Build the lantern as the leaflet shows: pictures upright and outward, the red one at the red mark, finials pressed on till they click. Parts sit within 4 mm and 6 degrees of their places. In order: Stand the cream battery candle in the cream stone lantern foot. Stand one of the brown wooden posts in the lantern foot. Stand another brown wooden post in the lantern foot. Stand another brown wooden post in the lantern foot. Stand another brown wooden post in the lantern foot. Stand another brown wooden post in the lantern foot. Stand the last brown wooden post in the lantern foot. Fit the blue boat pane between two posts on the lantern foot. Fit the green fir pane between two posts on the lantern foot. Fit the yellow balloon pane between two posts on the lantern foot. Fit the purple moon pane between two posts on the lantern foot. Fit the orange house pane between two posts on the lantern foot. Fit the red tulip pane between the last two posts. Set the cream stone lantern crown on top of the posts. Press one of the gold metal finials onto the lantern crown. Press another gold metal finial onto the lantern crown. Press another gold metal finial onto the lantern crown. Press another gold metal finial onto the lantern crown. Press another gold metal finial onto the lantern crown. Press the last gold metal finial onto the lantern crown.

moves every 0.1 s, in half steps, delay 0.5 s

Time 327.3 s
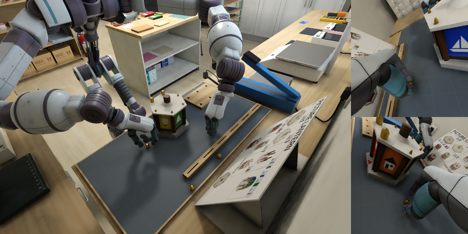C541 R461643375503600500600497508016t522533653i523584655m509554593e321592377 L529644391499600497543503590003t521459654i524426656m508446593e540556522

L500494500m500500496
L500482500m500500496
L500462500
L498440502500498500500m500500496
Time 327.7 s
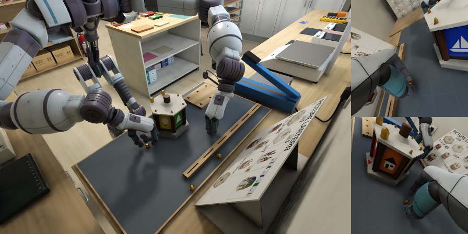C541 R461643375503600500600497508016t522533653i523584655m509554593e321592377 L529645391499600497543503590001t521458653i524427655m508446590e540556522

L491426506500494500500e507448516
L483422513500488500500t502489497m500500496e508434522
L474426519500484500500e508426530
L467426524500480502500m500499498e506424532
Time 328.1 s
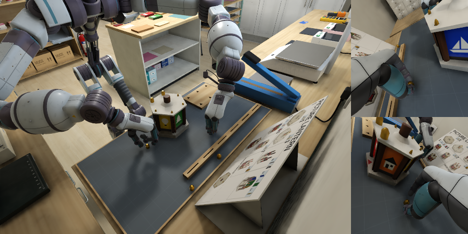C541 R461643375503600500600497508016t522533653i523584655m509554593e321592377 L529643391499600497543503590001t521458653i524427655m508446585e540555522

L466426528502478502500
L466420526500478500500
L464434530502480500500
L461438531502482500500e494430529
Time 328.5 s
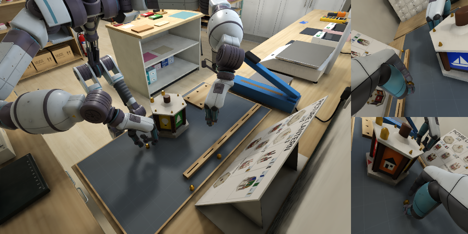C541 R461642375503600500600497508016t522533653i523584655m509554593e321592377 L527628393499600497538503593001t521458653i524427655m509446580e542542527

L457452534502484500500e493434527
L447470541500486500500e494446531
L440488547500488500500e496462530
L436500555502490500500e498474530
